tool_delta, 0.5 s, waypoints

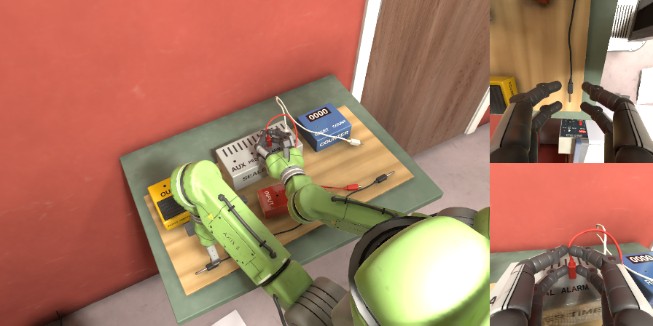R -2 837 710, -33 15 93, 94 0 33, 0, tips 18 -12 145, 18 3 141, -18 13 146, -18 -12 145. L -133 850 407, 0 100 0, 47 0 -88, 30, tips 18 23 147, 18 -23 147, -18 -22 147, -18 23 147. Base. Camera 956, -6 80 60, 100 8 0

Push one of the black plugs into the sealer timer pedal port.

R497500501500500500525t500491501i500518506m500508501r500491501 L500500500500500500499i500500500m500500500r500499500 B500500500
